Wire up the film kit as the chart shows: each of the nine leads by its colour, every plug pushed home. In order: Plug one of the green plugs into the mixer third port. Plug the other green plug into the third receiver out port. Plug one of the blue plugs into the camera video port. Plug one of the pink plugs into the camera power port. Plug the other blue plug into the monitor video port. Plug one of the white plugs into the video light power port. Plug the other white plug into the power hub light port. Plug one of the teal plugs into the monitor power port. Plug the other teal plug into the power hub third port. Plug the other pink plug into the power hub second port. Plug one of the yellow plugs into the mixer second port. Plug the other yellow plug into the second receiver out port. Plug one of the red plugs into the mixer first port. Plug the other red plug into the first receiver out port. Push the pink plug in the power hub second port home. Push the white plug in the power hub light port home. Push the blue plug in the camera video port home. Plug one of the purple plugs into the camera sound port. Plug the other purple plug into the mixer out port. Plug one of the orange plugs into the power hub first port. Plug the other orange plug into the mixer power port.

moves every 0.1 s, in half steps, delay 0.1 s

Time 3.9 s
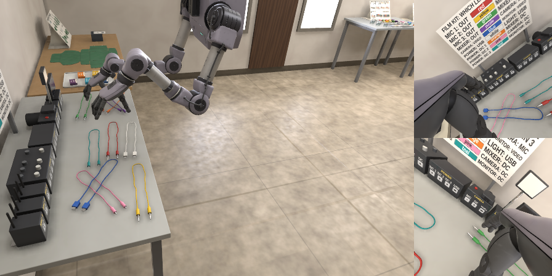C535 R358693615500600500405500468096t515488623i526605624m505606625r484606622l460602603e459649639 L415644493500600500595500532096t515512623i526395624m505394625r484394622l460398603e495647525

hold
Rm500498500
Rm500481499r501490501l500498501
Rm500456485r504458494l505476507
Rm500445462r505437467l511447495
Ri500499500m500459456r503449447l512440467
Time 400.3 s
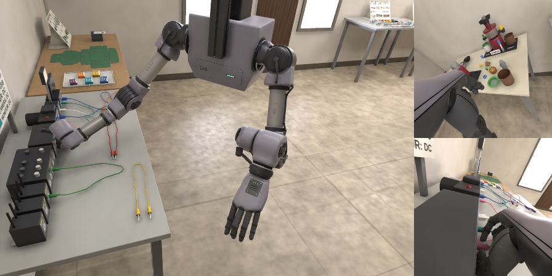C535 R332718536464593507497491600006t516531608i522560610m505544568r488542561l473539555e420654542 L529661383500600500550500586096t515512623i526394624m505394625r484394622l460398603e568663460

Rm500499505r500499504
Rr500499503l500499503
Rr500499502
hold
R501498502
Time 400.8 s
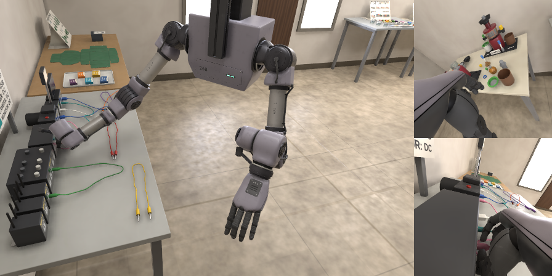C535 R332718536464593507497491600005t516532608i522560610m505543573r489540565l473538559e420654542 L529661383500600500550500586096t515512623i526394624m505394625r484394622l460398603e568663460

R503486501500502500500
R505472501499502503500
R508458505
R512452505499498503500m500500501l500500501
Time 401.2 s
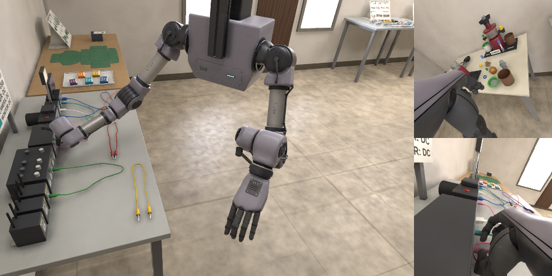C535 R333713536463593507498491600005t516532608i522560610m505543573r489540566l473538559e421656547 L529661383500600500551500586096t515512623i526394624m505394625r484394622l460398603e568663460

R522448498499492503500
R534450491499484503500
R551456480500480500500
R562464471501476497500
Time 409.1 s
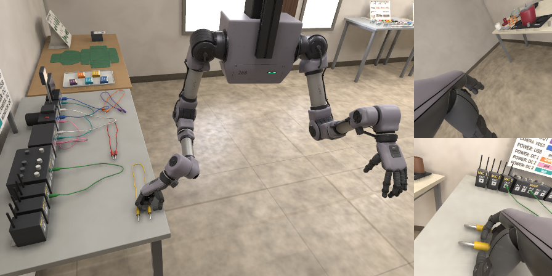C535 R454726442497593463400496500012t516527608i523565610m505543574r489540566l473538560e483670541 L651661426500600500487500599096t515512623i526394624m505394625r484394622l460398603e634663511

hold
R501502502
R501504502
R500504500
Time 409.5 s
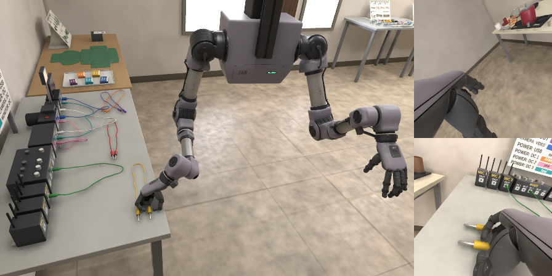C535 R454727442496593463400496500012t516527608i523565610m505543574r489540566l473538560e483670541 L651661426500600500487500599096t515512623i526394624m505394625r484394622l460398603e634663511

R500504500
R500500500
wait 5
Rt500504501i500496500
Rt500506501i500495500
Rt500505500i500495500
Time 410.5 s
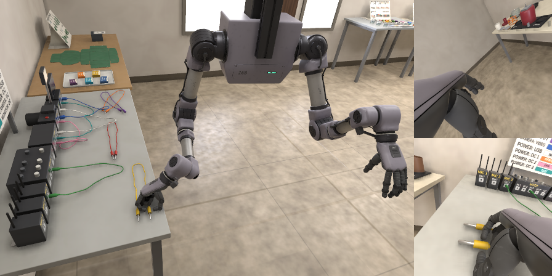C535 R454727442497593463400496500009t516529609i522563610m505543574r489540566l473538560e483670541 L651661426500600500487500599096t515512623i526394624m505394625r484394622l460398603e634663511

Ri500495500
Ri500495500
Rt500501500i500495500
Rt500499500i500499499
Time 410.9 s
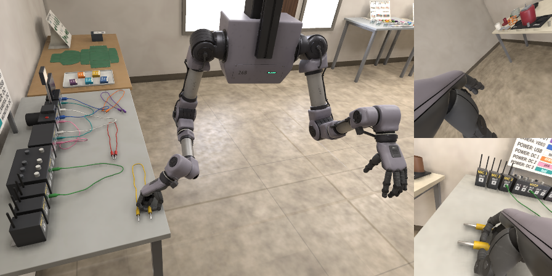C535 R454727442497593463400496500003t516532608i522558610m505543574r489540566l473538560e483670541 L651661426500600500487500599096t515512623i526394624m505394625r484394622l460398603e634663511

R500502500t500502499i500497498m500500498r500500499l500500499
Rt500503498i500497497m500500497r500500497l500500497
Rt500505498i499495498m500500497
Rm500500497r500500497
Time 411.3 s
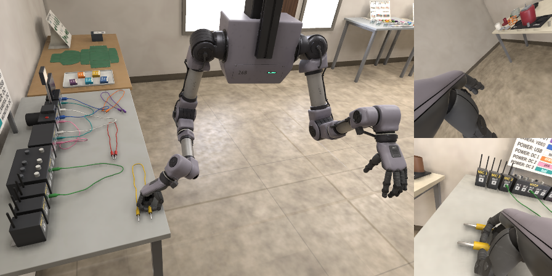C535 R454727442497593463400496500002t516533608i522557609m505543572r489540564l473538558e483670541 L651661426500600500487500599096t515512623i526394624m505394625r484394622l460398603e634663511

Rm500500497r500500497l500500498
R500502500m500500497l500500498
Rm500500497r500500497l500500498
Rt501503499m500500497r500501498l500500498
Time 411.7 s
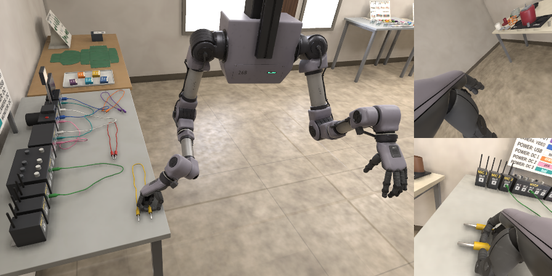C535 R454727442496593463400496500002t515533608i522556609m505543567r489540559l473538555e483670541 L651661426500600500487500599096t515512623i526394624m505394625r484394622l460398603e634663511

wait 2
Rm500501498r500501499l500501499
hold
R500504500
R500502500
hold
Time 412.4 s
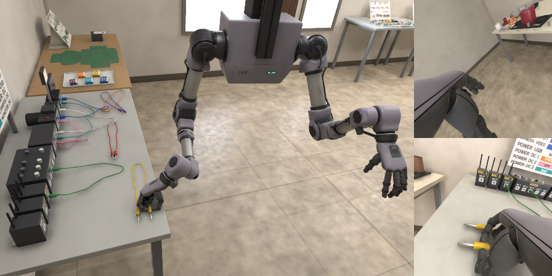C535 R454727442497593463400496500002t516533607i522556609m505544564r488542558l473539553e483670541 L651661426500600500487500599096t515512623i526394624m505394625r484394622l460398603e634663511

hold
hold
R500494500t501506498i500495497m500500501l500501500
R500486500t501512496i499490494
R500482500t503518492i499484490
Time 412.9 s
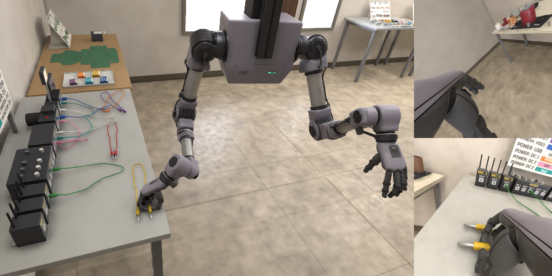C535 R454725442497593463400496500001t515533608i522556609m505544565r488542558l472539553e483670541 L651661426500600500487500599096t515512623i526394624m505394625r484394622l460398603e634664511

R500482500t502514494i499487493m500500499r500501499l500500499
R500482500t502508497i499492496m500501498r500501498l500501498
R500482500t503507497
hold
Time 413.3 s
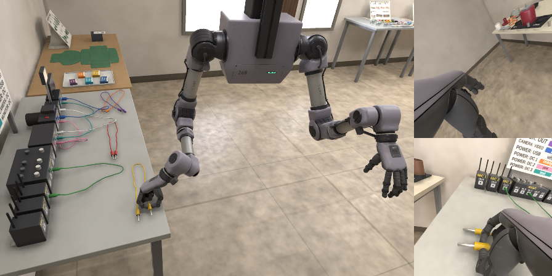C535 R454721442496593463400496500001t514534608i522555609m505545563r488543556l472540551e482670542 L651661426500600500487500599096t515512623i526394624m505394625r484394622l460398603e634663511

hold
R500500500
hold
R500496500
R501488497497504499500
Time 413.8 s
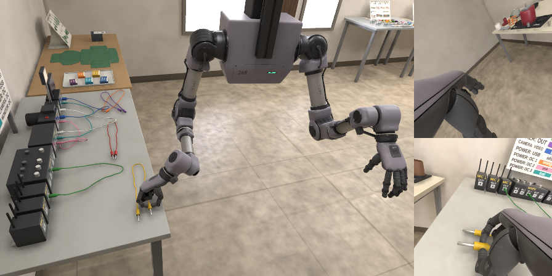C535 R454721442497593463400496500002t515533608i522555609m505545563r488543556l472541551e482670542 L651661426500600500487500599096t515512623i526394624m505394625r484394622l460398603e634663511

R500474496497510499500
R501456490495516499500
R504442484494520497500
R508440479495526496500t502509495
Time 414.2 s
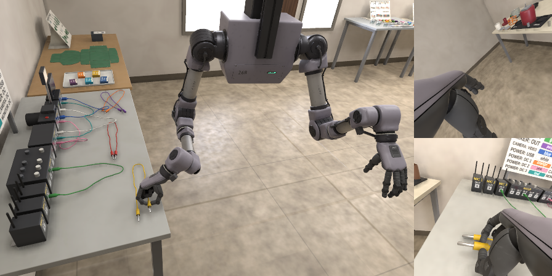C535 R454714441494592460400498509002t515533608i522555609m505545563r488543556l472541551e483671539 L651661426500600500487500599096t515512623i526394624m505394625r484394622l460398603e634663511

R510446473498532497500t502511494i499490494
R514450469498534497500t503513494i499489493
R517456469496534498500t503515493i499487492
R522464473497532499500t503514493i499488492
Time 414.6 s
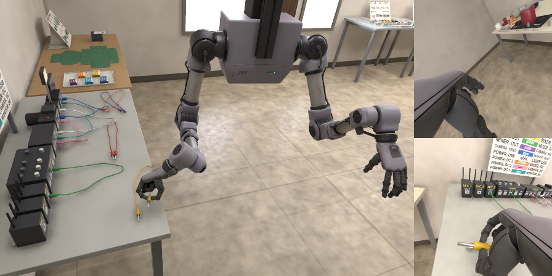C535 R456702435488591460405501532001t515534608i522555609m505545563r488543556l472541551e489672525 L651661426500600500487500599096t515512623i526394624m505394625r484394622l460398603e634664511

R524468474497532499500t503511495i499490494m500500499
R525476471497530499500t504512494i499489493
R523484472498526501500t503508496i499493496
R517492478501520502500
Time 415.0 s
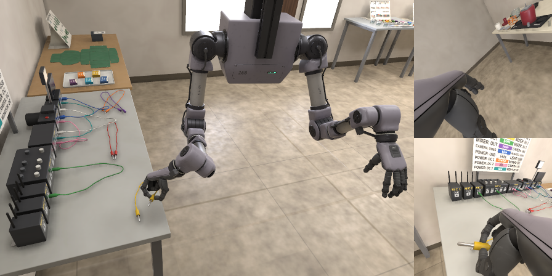C535 R461696429479590461415503553001t515534608i522555609m505545562r488543556l472541551e497672512 L651661426500600500487500599096t515512623i526394624m505394625r484394622l460398603e634664511

R514498485501514502500
R508500490
hold
hold
